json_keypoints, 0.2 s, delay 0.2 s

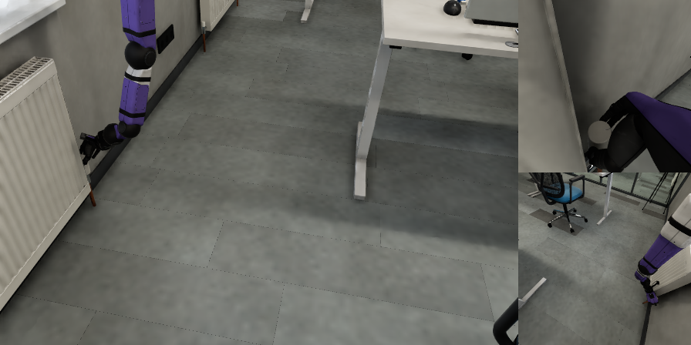R 288 86 243, 48 32 -81, 56 -83 0, 42, tips 17 15 122, 21 72 123, 4 73 123, -13 64 119, -28 68 108. Base. Camera -619 1259 1296, 14 -76 -64, -98 -20 3
{"arm": {"points": [230.1, 47.1, 340.3, 270.8, 111.9, 242.8, 305.6, 60.1, 242.8], "thumb": [17.0, 15.1, 122.1], "index": [21.2, 72.2, 123.0], "middle": [4.0, 73.0, 123.4], "ring": [-12.6, 64.2, 118.5], "little": [-27.7, 67.9, 107.6]}, "base": [0.0, 0.0, 0.000]}

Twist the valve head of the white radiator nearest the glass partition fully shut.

{"arm": {"points": [238.3, 35.7, 339.4, 258.9, 113.0, 241.8, 315.2, 58.6, 241.9], "thumb": [14.3, 10.0, 121.6], "index": [21.2, 82.2, 123.0], "middle": [3.9, 82.8, 122.4], "ring": [-12.6, 81.9, 119.4], "little": [-26.8, 81.8, 106.0]}, "base": [-0.1, 0.0, 0.000]}
